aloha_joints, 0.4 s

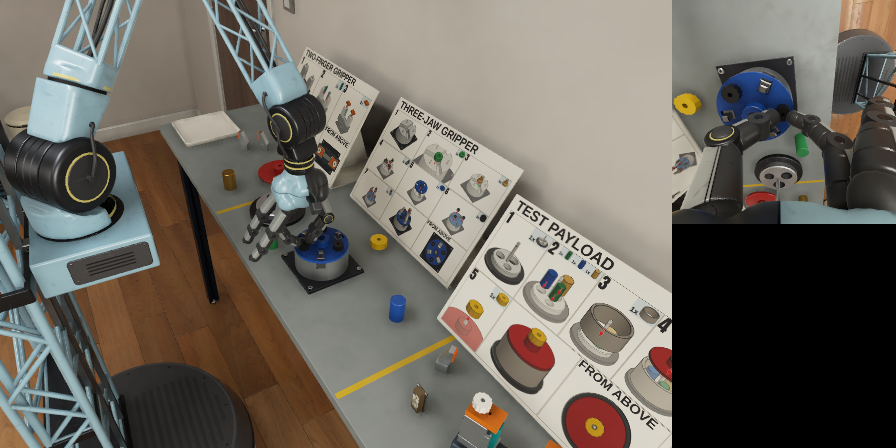R joints -37 33 -63 137 52 39 120, 470 -126 103, 0 0 -100, -99 11 0, 8, tips 0 -18 175, 30 113 167, 0 13 177, -30 114 165. Torso joints 537. Camera 153 -910 784, 36 71 -61, 89 -45 0
[-0.642, 0.581, -1.102, 2.393, 0.907, 0.674, 2.089, 0.05, 0.000, -0.018, 0.175, 0.030, 0.113, 0.167, 0.000, 0.013, 0.177, -0.030, 0.114, 0.165, 0.537]

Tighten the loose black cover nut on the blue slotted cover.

[-0.580, 0.511, -1.016, 2.389, 0.797, 0.622, 1.759, 0.16, 0.000, -0.024, 0.176, 0.030, 0.124, 0.157, 0.000, 0.022, 0.178, -0.030, 0.124, 0.157, 0.537]
